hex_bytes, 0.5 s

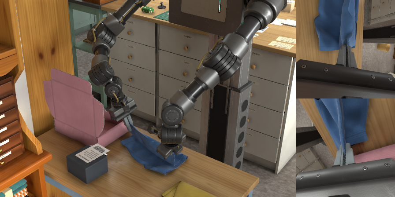R -78 1040 1665, 31 95 2, -76 26 -59, 3. L 87 1013 1451, 4 78 62, 70 -47 55, 3. Base. Camera 1109, 0 47 88, 100 0 0

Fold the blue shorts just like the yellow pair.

7FA7F97FB800800800FFF8047FE7FC800800800FFF800800800
